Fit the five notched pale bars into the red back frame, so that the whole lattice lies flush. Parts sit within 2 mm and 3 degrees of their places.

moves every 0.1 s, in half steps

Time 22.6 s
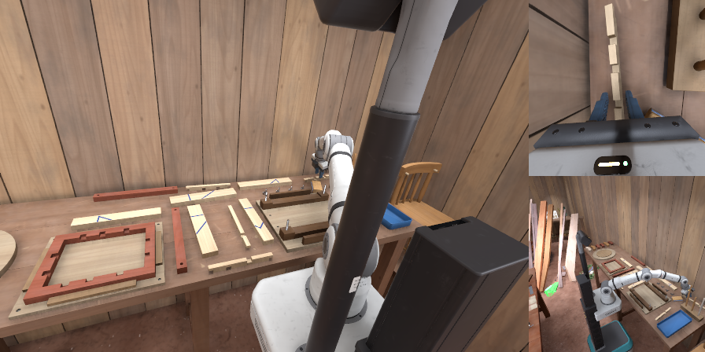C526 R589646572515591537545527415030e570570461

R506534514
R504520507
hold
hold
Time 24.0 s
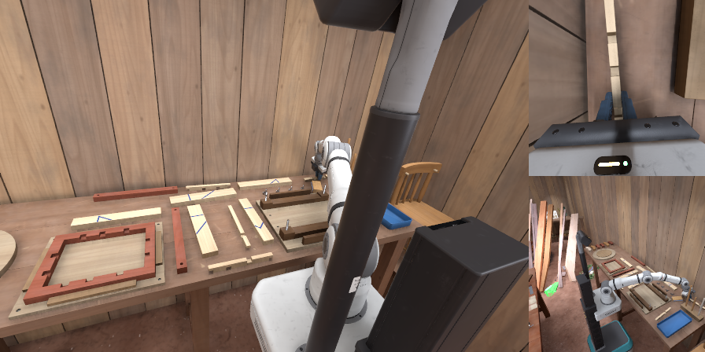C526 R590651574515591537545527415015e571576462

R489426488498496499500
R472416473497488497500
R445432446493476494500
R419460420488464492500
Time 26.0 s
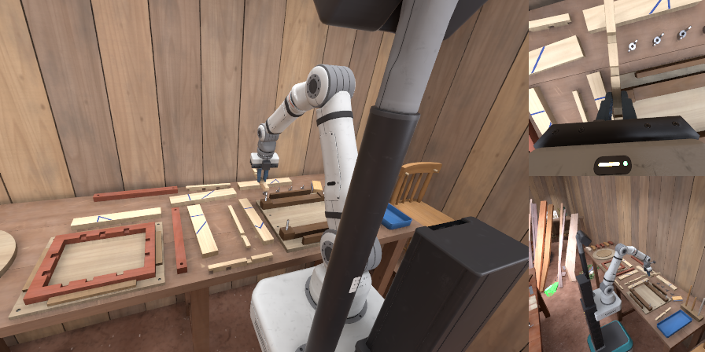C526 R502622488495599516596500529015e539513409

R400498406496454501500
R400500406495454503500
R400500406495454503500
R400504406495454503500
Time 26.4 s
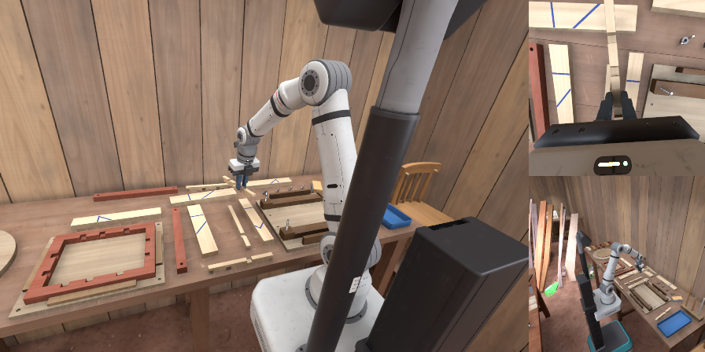C526 R484622470491599512583501555015e533511400

R400506406497456503500
R400508408497456503500
R400508408498454506500
R400512408498454506500
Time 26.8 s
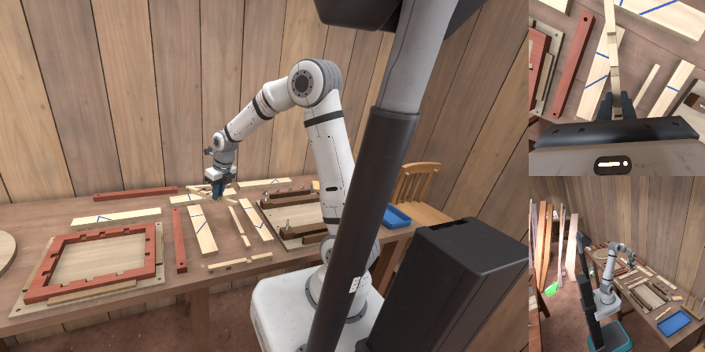C526 R461624447486599506557504582015e526511395

R400514406498454506500
R400514406500454506500
R400516408500456508500
R400516406500456508500
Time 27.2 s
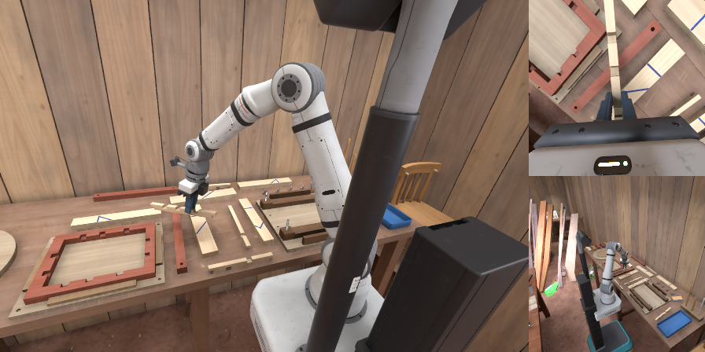C526 R441627427481598500527505596015e517514390

R398516407502456509500
R399516405502456509500
R400518406503454509500
R400516408503456511500
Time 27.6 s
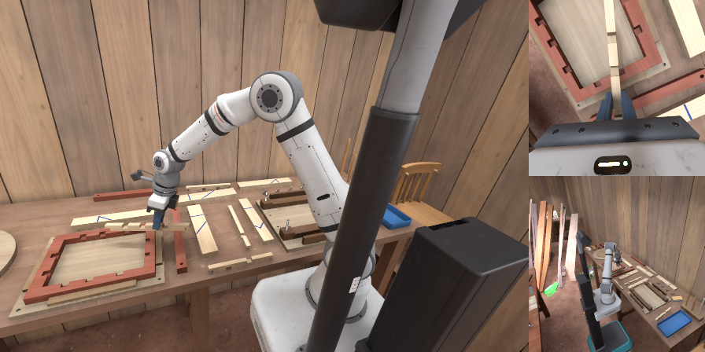C526 R423630409477597496499504600015e505519385

R403516411503458511500
R410516417503462511500
R426524434502470509500
R443532452502478507500
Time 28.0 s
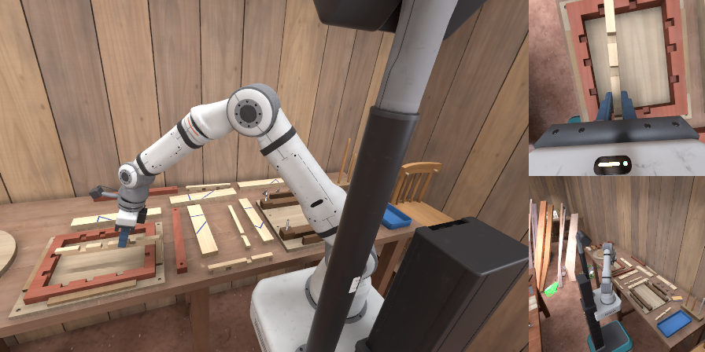C526 R403634390472596490468500595015e494526380

R460538472501488504500
R477538487
R490524497
R496508499
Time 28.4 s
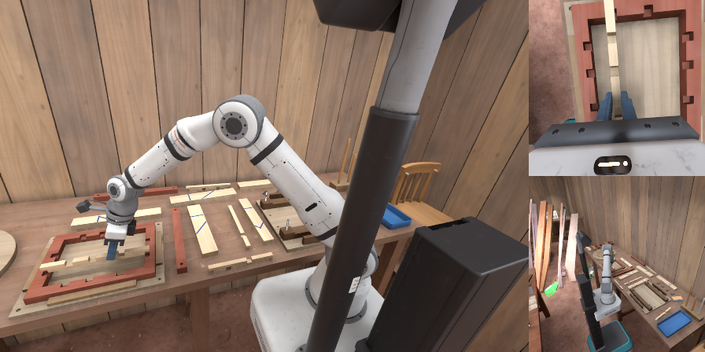C526 R397641386471595489463499593015e488532379

hold
hold
hold
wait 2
R499500502
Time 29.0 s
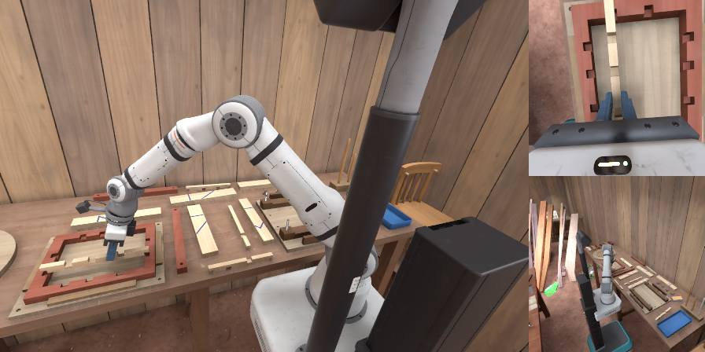C526 R397642386471595489463499593015e488532379

R497504503
R497508503
R497508503
R497508503
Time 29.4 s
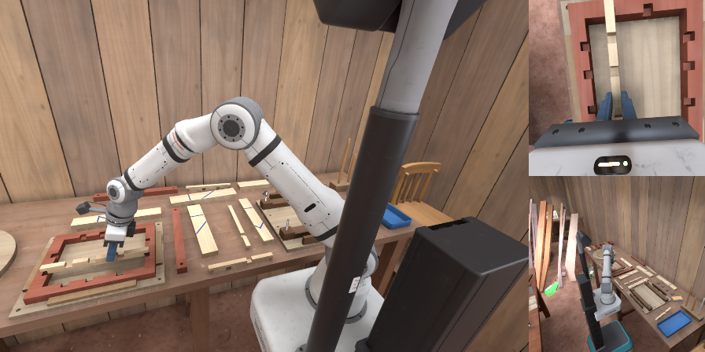C526 R396643386471595489463499593015e487533379

R497508503
R498510501
R500510500
R500510500
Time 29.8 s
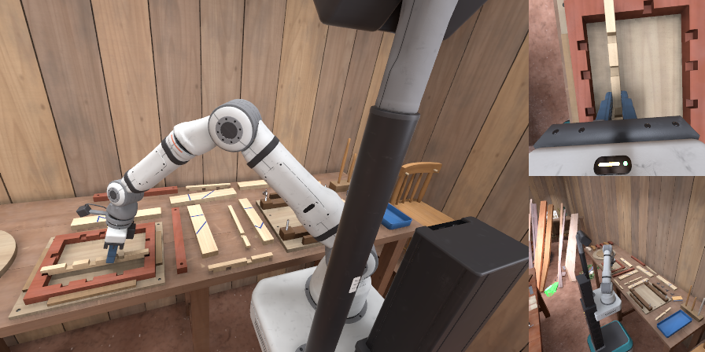C526 R396645387471595489463499593015e486534379

R500510500
R500510500
R500510500
R500510500
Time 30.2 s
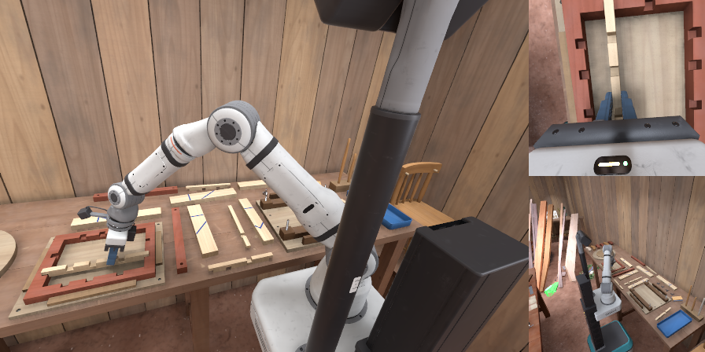C526 R396647387471595489463499593015e485535380

R500512500
R500512500
R500512500
R500512500
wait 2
R500506500
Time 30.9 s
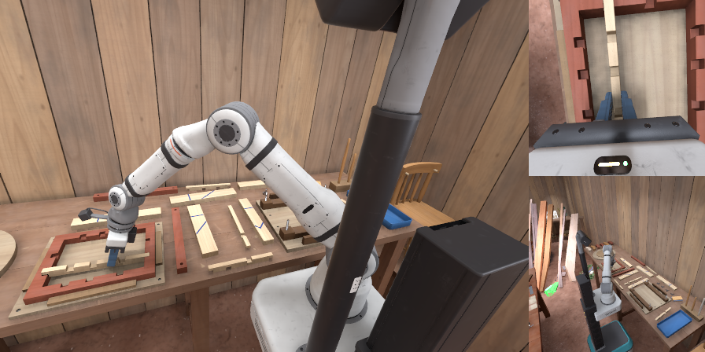C526 R396648387471595489463499593015e485536380

R500498500
R500490500
R500482500503498497500
R500478500504498495500
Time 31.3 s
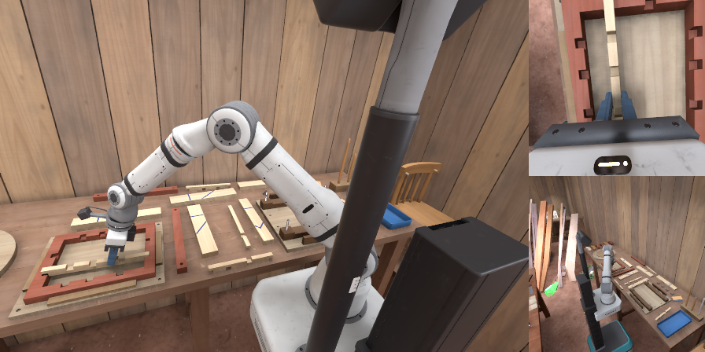C526 R396647387471595489463499593015e485535379

R498482499502500494500
R500490500
R500496500
hold
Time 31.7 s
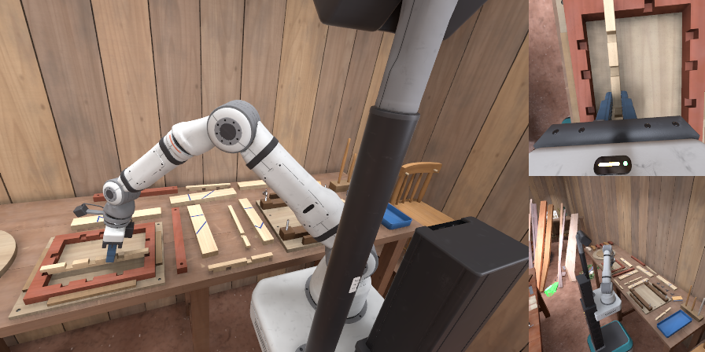C526 R396644387474596490462499593015e486535379

hold
hold
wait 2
R502502499502500499500
R504506499503502497500
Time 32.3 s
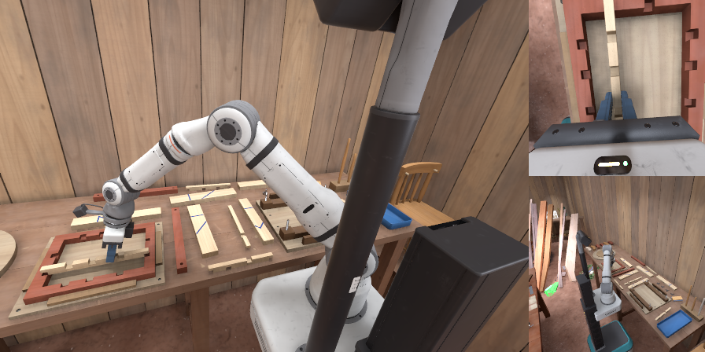C526 R396645387475596491463498593015e486535379

R504508499
R502510501501500498500
R502510501
R500510500
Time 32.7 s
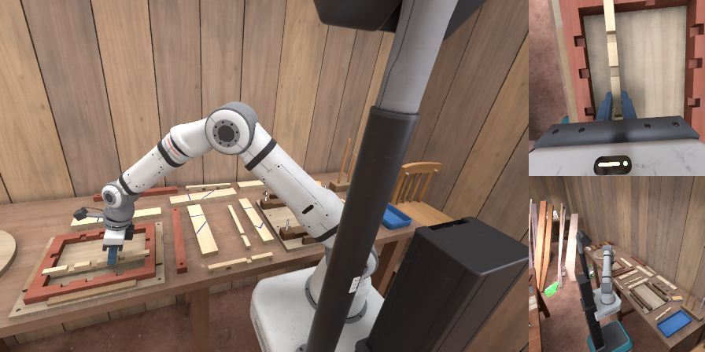C526 R396647387476597492463499593015e485536379

R500510500
R500510500
R500512500
R500516500
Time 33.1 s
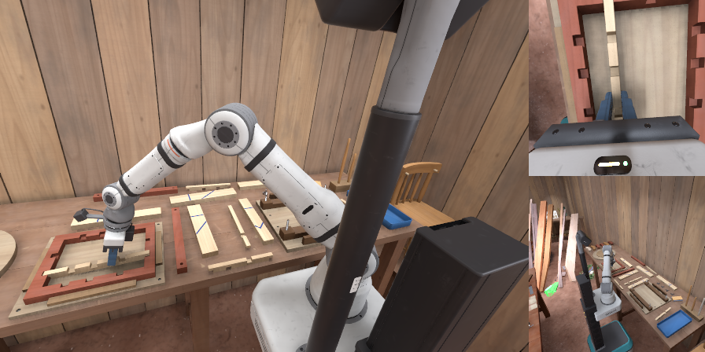C526 R396648387476597492463498593015e484536379

R500518500
R498502499
hold
R500502500
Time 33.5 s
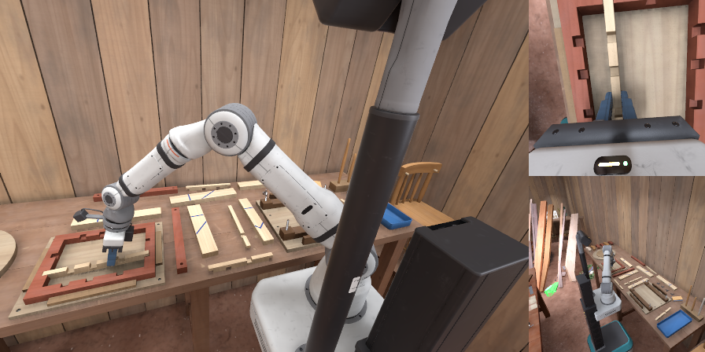C526 R396648387476597492463499593015e484537379

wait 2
R502500501
hold
R502494499
R502488499
R500480500499500502500
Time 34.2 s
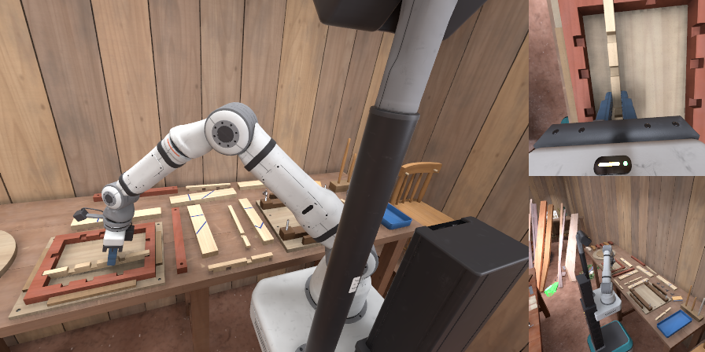C526 R396647387476597492463499593015e485536379

R500478500499500504500
R500480500498500506500
R500482500498500506500
R500488500
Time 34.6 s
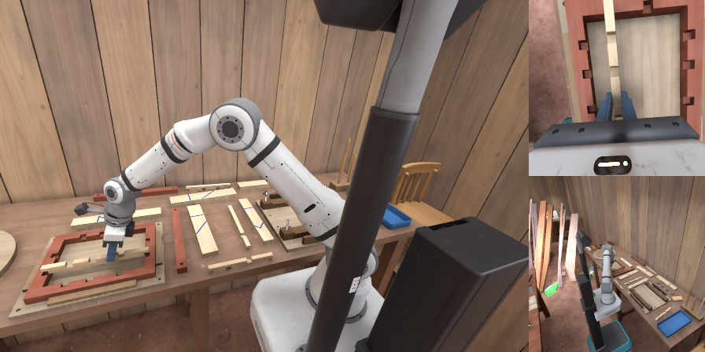C526 R396643387473596491463498593015e487533379

R498494499
hold
R500498500
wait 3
R500500500
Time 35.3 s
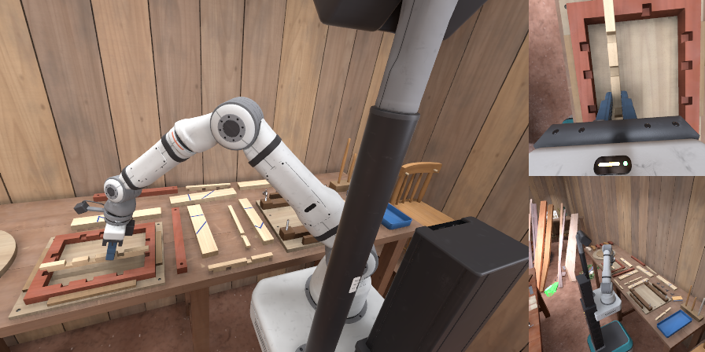C526 R396642387473596491463498593015e487533379

R500504500
R500508500
R500510500
R502510501
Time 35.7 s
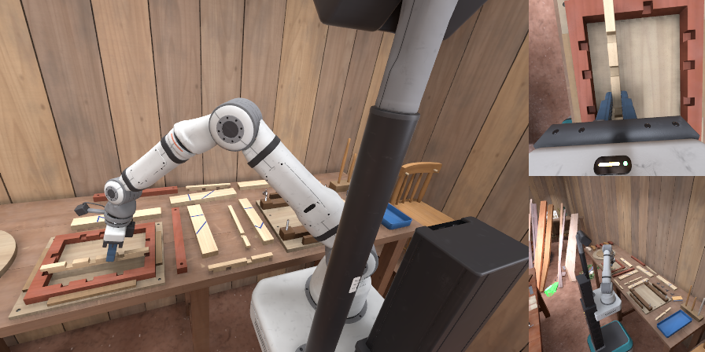C526 R396644387473596491463498593015e487534379

R502510501
R500510500
R501510498
R501510498
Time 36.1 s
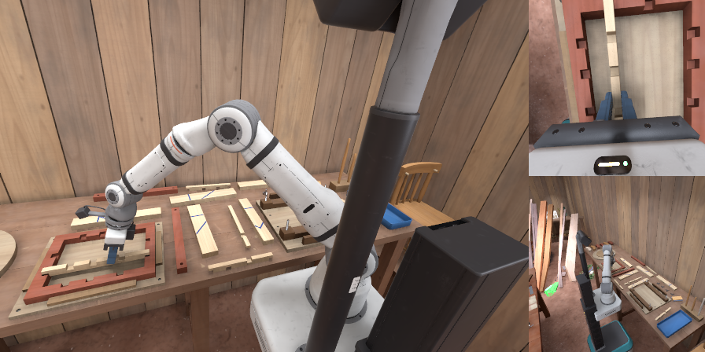C526 R396646387473596491463498593015e486535379

R500510500
R500510500
R500508500
R502510501
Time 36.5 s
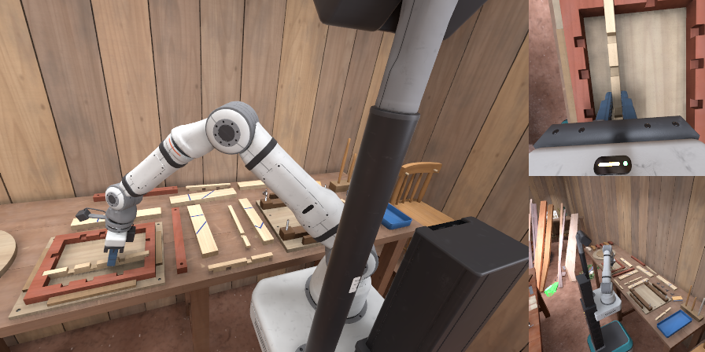C526 R396648387473596491463498593015e485536379

R502512501
R502514501
hold
hold
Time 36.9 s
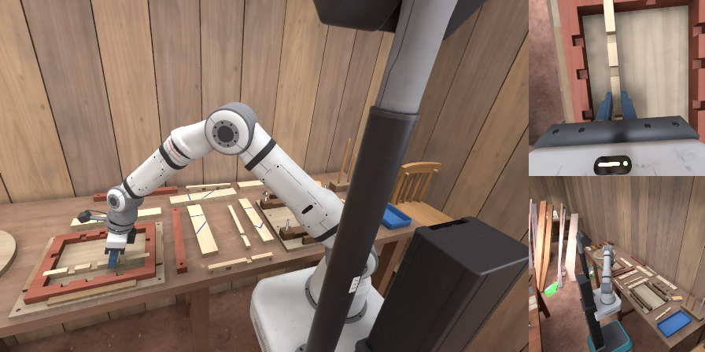C526 R396649387472596491463498593015e484536379

hold
R502502499500500500515
R502502499500500500513
hold
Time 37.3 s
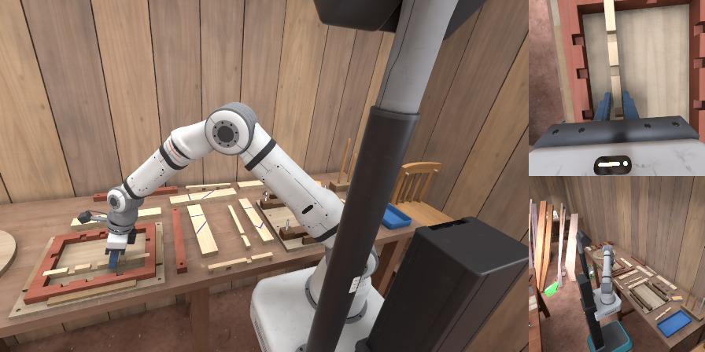C526 R396650387472596491463498593020e484536379

R500500500
hold
R504484501
R510466503
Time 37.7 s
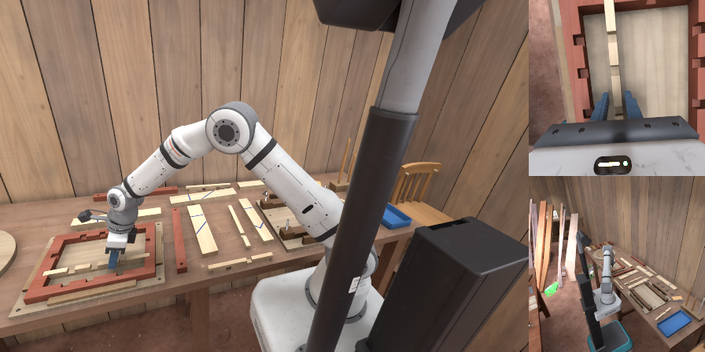C526 R397648387472596491463498593028e485536379

R526444510500502500500
R546428520499504498500
R576440533497510497500
R603470545495518494500
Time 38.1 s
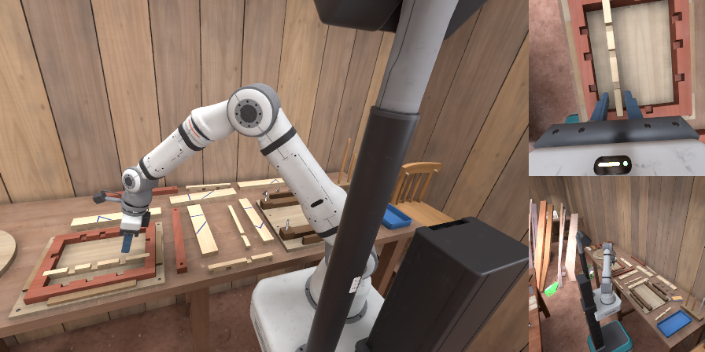C526 R406636391473596491466499594028e495525380

R618490552496522493500
R622494555496522493500
R622496555496522493500
R622496555496522493500
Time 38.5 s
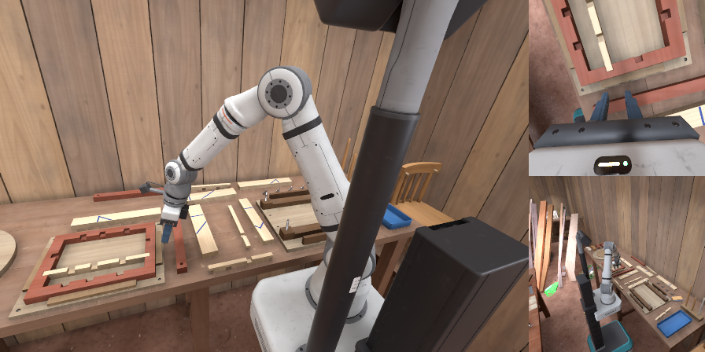C526 R435635404476597492484504599028e510516384

R622496555498522493500
R622496553498522493500
R622498553496522493500
R622498555496522493500
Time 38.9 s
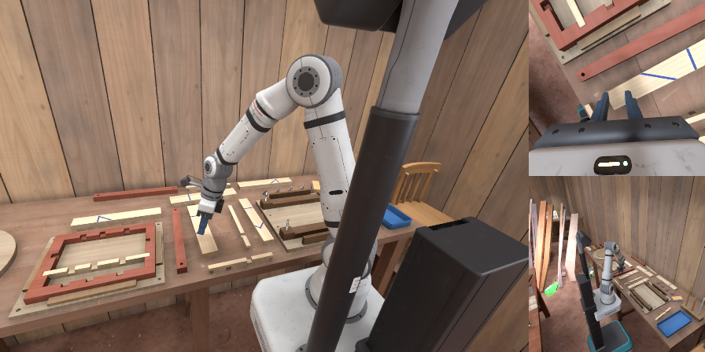C526 R461634415479597493501507600028e525509386

R622498555498522491500
R622496555498522491500
R622498555498522493500
R622498555498522493500
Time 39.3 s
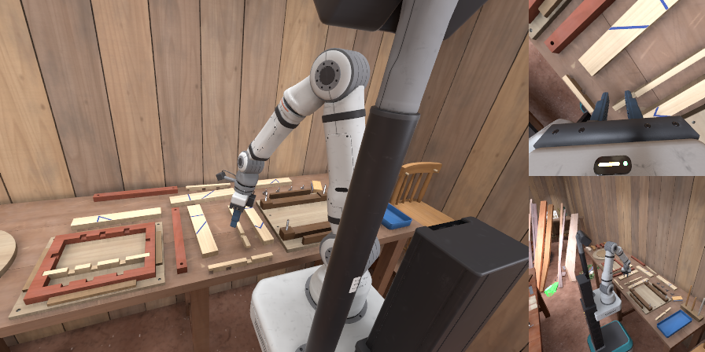C526 R486633427482598494517509598028e538506387

R622498555498522491500
R622498555498522491500
R621500556498522493500
R623500557500522494500
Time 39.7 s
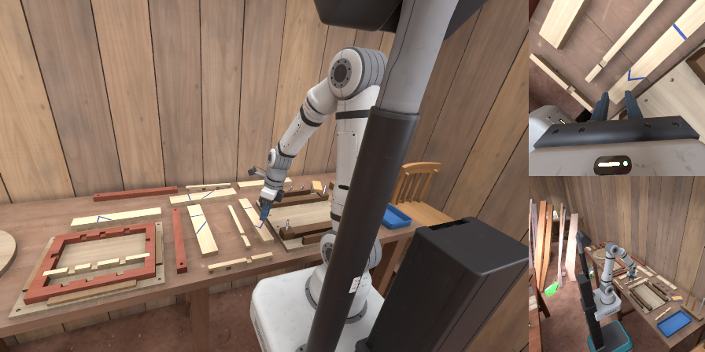C526 R509633437485599495531510595028e547504388

R621500556500524492500
R622500555498524491500
R621502556498522493500
R623502557500522494500
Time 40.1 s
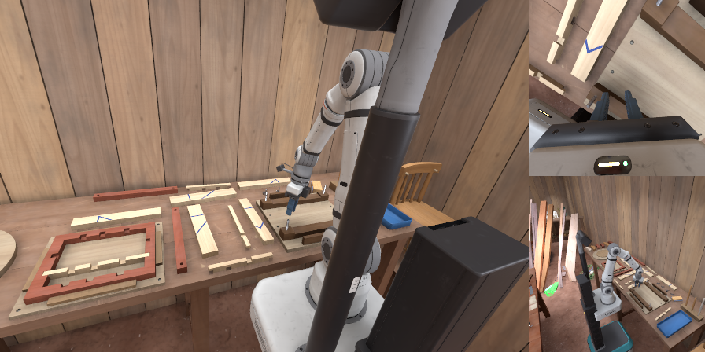C526 R538633450488599496549509587028e554505392

R623502557500522492500
R623500557500522492500
R623502557500522492500
R623504557500524494500
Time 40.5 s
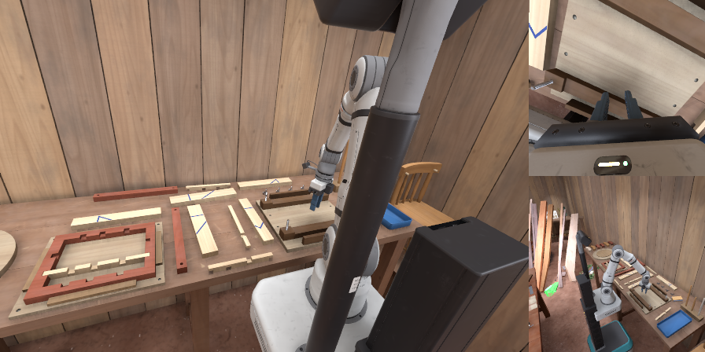C526 R563633462492600497563507577028e562507399

R623504557500524494500
R623504557500522492500
R623504557502522492500
R623504557502522494500
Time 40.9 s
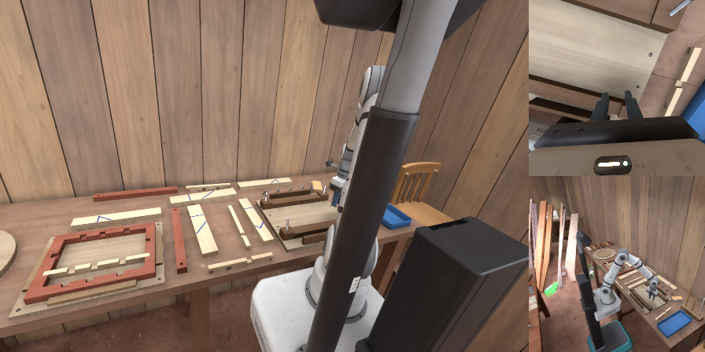C526 R589634474495600499575504566028e571511409

R625502558502524494500
R623504557500524494500
R614504552502520494500
R600506548502518494500
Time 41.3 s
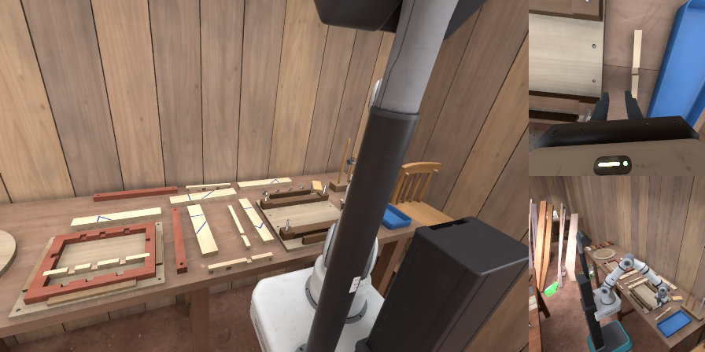C526 R614635485498600500585502553028e583518417

R571516534502514494500
R537530517
R512526508501502498500
hold
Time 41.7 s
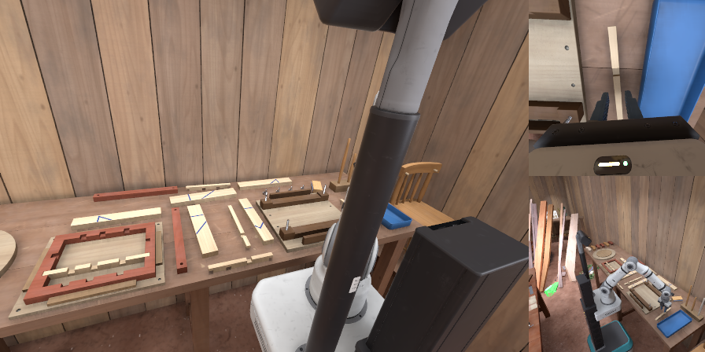C526 R621639489500600500587500549028e588524423

R502502501
hold
hold
R500514500
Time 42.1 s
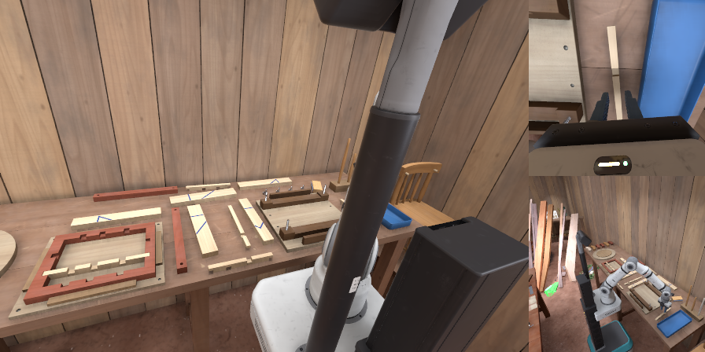C526 R621640489500600500587500549028e588524423

R498532499
R498548499
R500552500
R500550500
